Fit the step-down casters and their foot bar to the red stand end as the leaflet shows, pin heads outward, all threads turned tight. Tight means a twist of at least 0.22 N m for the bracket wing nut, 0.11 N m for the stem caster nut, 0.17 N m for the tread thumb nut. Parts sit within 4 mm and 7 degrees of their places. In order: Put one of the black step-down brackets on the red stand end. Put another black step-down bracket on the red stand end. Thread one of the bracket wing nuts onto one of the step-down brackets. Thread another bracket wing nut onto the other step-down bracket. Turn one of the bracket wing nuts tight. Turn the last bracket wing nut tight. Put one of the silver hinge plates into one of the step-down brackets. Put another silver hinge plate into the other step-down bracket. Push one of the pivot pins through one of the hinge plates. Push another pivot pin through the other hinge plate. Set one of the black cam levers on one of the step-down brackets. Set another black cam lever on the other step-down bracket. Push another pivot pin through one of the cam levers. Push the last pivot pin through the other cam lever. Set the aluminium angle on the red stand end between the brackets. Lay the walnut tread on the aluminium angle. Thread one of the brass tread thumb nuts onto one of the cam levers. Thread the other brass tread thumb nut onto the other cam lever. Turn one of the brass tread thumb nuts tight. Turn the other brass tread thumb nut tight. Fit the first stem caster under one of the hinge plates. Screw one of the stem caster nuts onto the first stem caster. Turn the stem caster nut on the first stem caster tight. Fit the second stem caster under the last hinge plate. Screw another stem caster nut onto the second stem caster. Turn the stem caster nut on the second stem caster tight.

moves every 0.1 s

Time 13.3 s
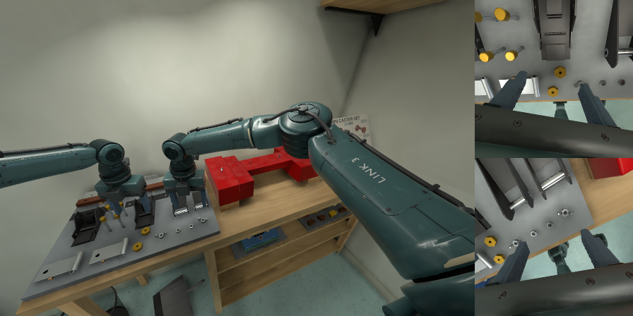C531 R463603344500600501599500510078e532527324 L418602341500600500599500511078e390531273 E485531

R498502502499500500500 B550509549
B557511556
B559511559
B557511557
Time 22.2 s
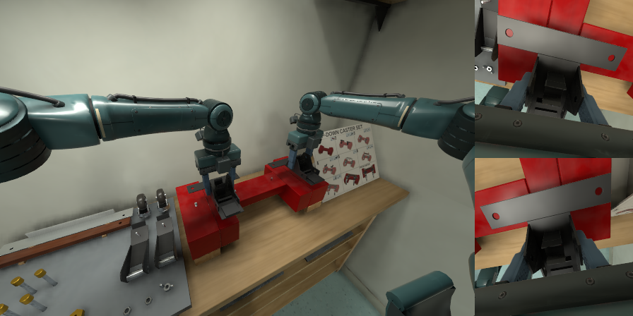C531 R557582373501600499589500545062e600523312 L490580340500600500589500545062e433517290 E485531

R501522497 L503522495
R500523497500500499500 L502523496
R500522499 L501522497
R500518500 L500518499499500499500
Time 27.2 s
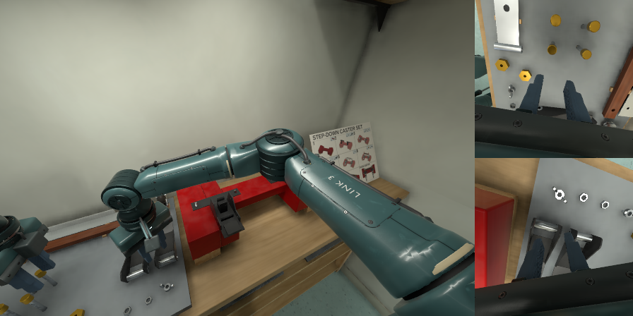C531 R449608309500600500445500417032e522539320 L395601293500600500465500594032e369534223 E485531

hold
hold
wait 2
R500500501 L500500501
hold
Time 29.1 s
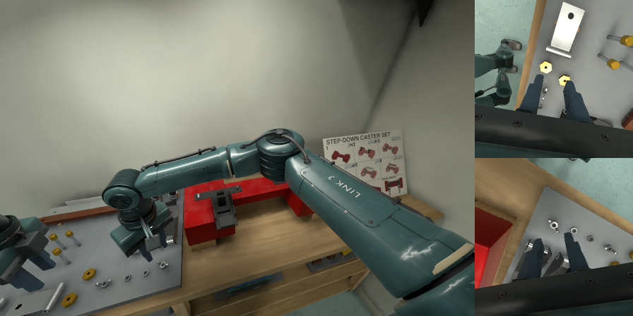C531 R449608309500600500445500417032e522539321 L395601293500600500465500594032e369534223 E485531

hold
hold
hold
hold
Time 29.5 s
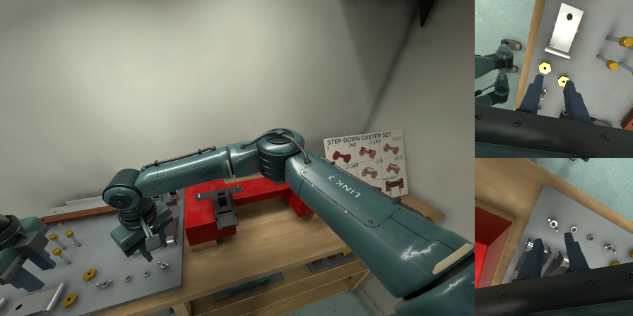C531 R449608309500600500445500417032e522539321 L395601293500600500465500594032e369534223 E485531

hold
R500506500
R501513500
R501519500
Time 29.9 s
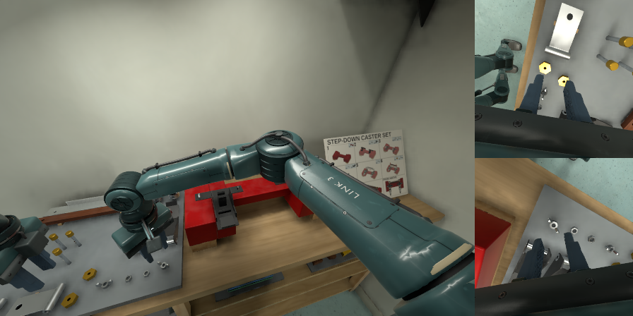C531 R449610310500600500445500416032e522540321 L395601293500600500465500594032e369534223 E485531

R500520500
R500517500
R500512500
R500506500
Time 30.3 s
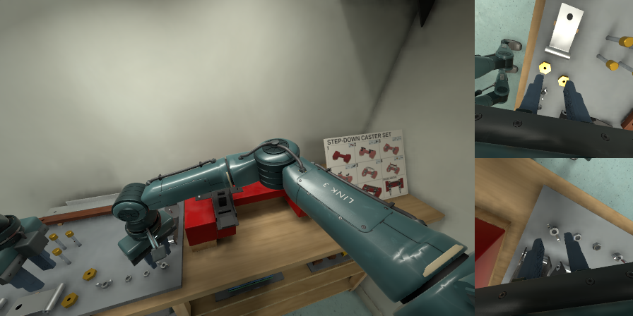C531 R449617309500600500445500416032e521544321 L395601293500600500465500594032e369534223 E485531

hold
hold
R500502500500494500500
R500505500500486500500
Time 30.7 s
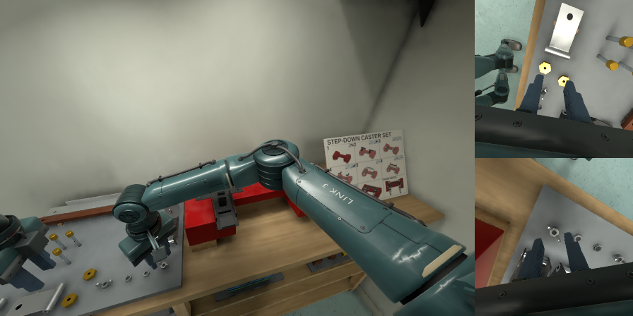C531 R449618309500600500447500415032e521545321 L395601293500600500465500594032e369534223 E485531

R500508500500480500500
R500510499500478501500e500503500
R500514499500481501500
R500517500500487500500
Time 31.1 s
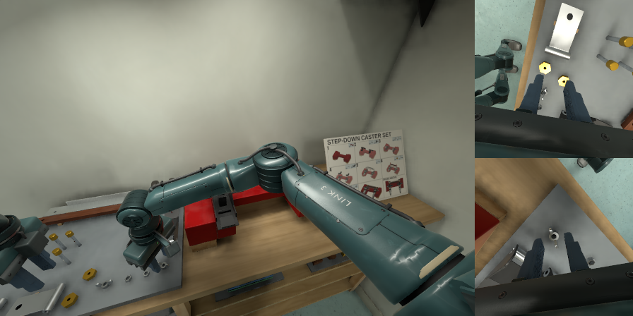C531 R449622309499600500474500404032e521547320 L395601293500600500465500594032e369534223 E485531

R499517500500493500500
R500515500500498500468
R500509500
hold
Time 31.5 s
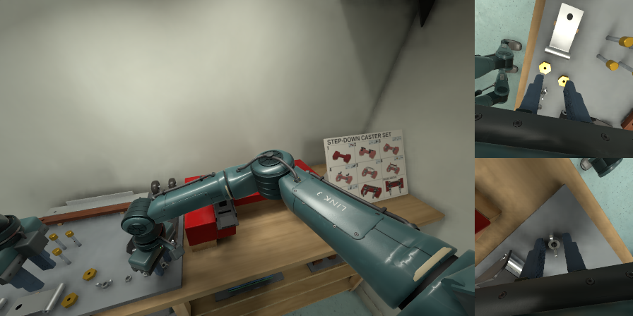C531 R449628310499600500479500402023e521550320 L395601293500600500465500594032e369534223 E485531

hold
R500502499500500500500
hold
R500500499
R500492499
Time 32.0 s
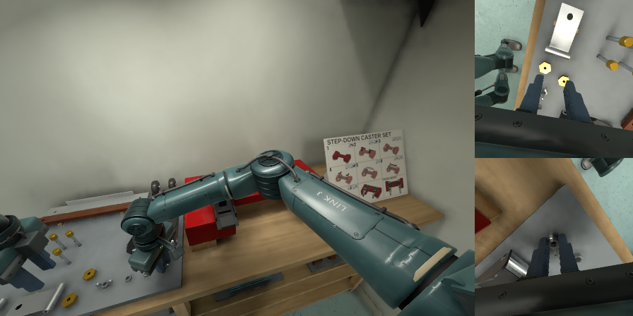C531 R449628309499600500479500402015e520550320 L395601293500600500465500594032e369534223 E485531

R501479500
R505462503500502500500
R511450506500504500500e515470507
R522443512500508500500e527465510
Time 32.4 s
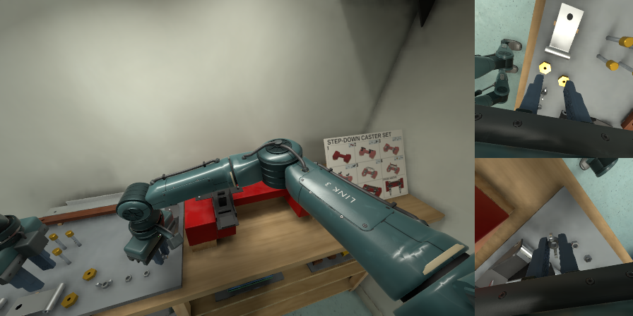C531 R451614310499600500477500403015e524542322 L395601293500600500465500594032e369534223 E485531

R532444518500513500500e536464510
R542449524499517500500
R548455527499520499500
R552462529499521499500
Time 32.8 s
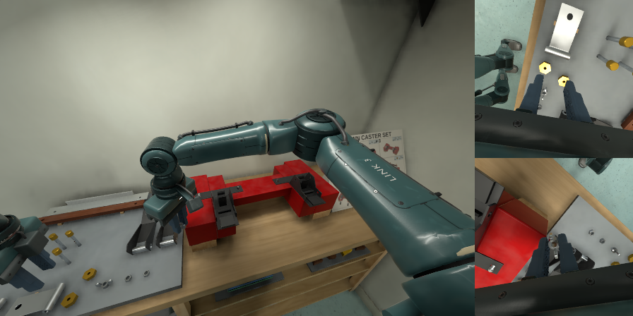C531 R467593320499600500456500410015e542529326 L395601293501600500465500594032e369534223 E485531

R555467531500521499500e555483501
R557471532500521500500e556485497
R558475533500520500500e555488493
R559480534499520499500e553493490
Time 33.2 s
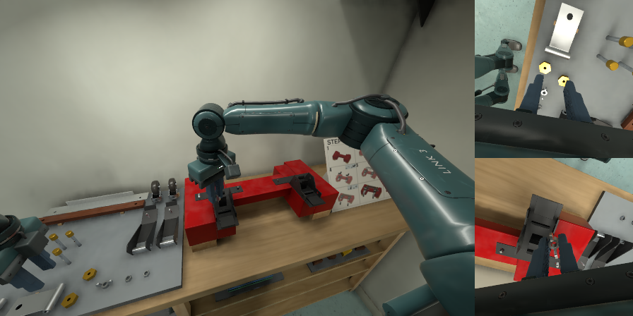C531 R490580333499600501431500427015e565524325 L395601293500600500465500594032e369534223 E485531

R560482534499521499500e549497488
R561486535500521499500e546500486
R561490535500520499500e542502485
R562493535500520500500e538505485
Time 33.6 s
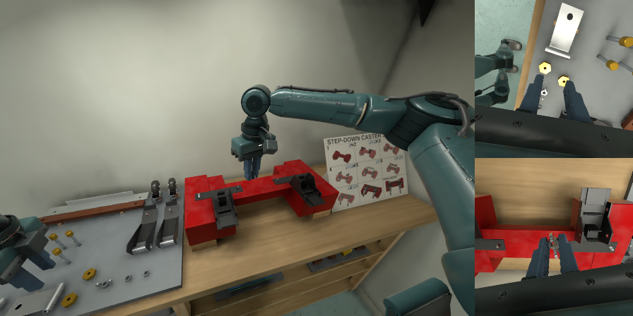C531 R515574348500600500413500451015e585523320 L395601293501600500465500594032e369534223 E485531

R561497535500520500500e534506485
R562501536500521500500e528506486
R561505535500521499500 L501501500
R560510535500520499500 L508506502
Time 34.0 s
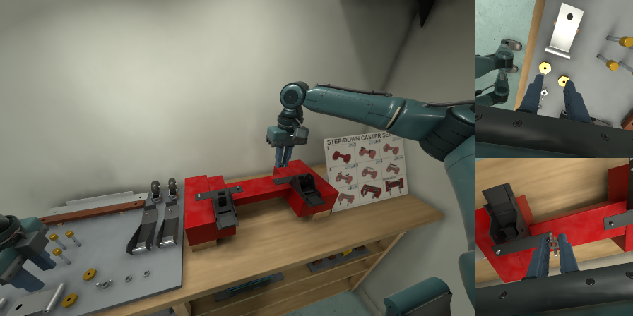C531 R540574363499600500402499479015e598526314 L395601293500600500465500594032e369534223 E485531

R560515534500520499500 L516511504
R556521533500518500500 L527519507e502504522
R551525530501514500500 L534523509
R542526525501509499500e503508499 L535524509
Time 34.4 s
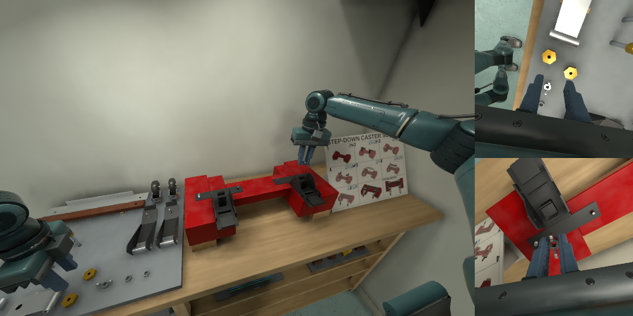C531 R564582376500600499400500504015e603532312 L405608296500600500465500594032e370535232 E485531

R532524519501505500500 L530521509
R520518513501502500500 L522516506
R512513507 L515510504
R505506503
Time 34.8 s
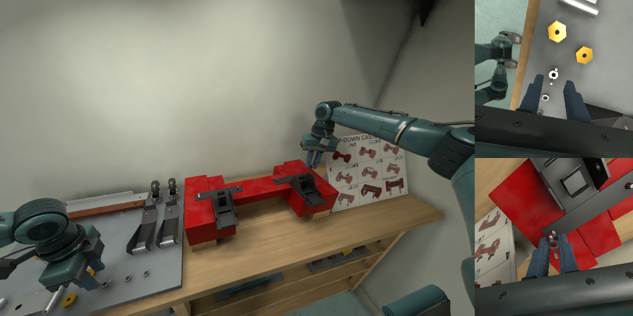C531 R574590382500600500400500509015e603534312 L415615299500600500465500594032e372535241 E485531

R502502501 L502501500
hold
hold
L499507500500503500500
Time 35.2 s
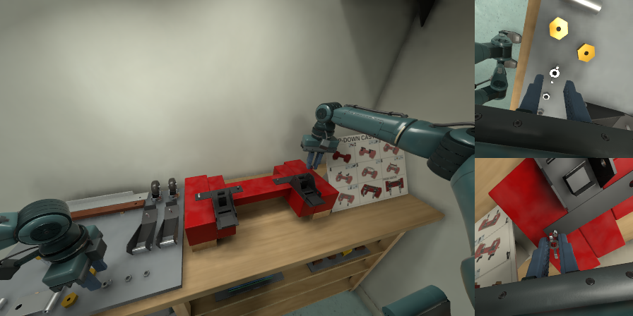C531 R574591382500600500400500509015e603534313 L415616299500600500466500594032e372536242 E485531

L499514500500506500500
L499520500500506500500
L499521500500505500500
L499518499
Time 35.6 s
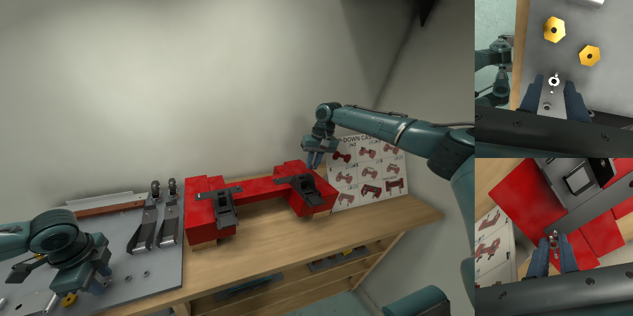C531 R574591382500600500400500509015e603534313 L415624299500600500473500596032e373538244 E485531

L499513499500501500468e502501505
L500507500e501499503
hold
hold
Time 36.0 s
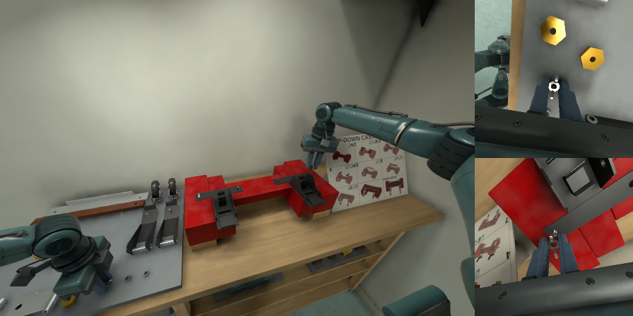C531 R574591382500600500400500509015e603534313 L415626299500600500474500596015e373539245 E485531

hold
hold
L500499500
L500491500
L501482501
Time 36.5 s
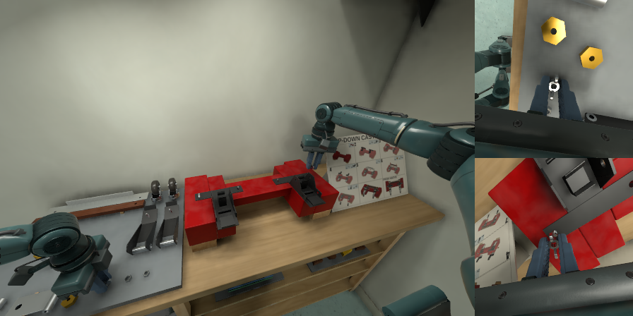C531 R574591382500600500400500509015e603534312 L415624299500600500474500596015e373538244 E485531

L506474506
L512471513
L523470525500499501500
L533472535e521482540
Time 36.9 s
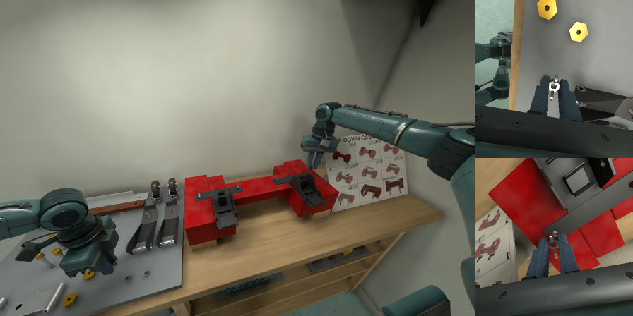C531 R574591382500600500400500509015e603534313 L422612306500600500473500596015e375534249 E485531

L540474541500498500500
L542476543
L543478545500498500500
L544479545
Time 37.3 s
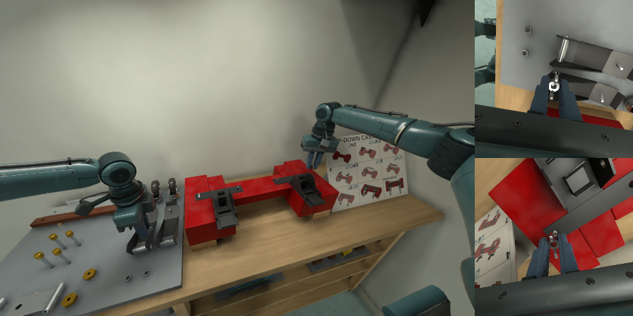C531 R574591382500600500400500509015e603534313 L439602324500600499470501595015e388529268 E485531

L544480545501499500500e544492540
L543481544501499500500
L541481543501498500500
L538483539
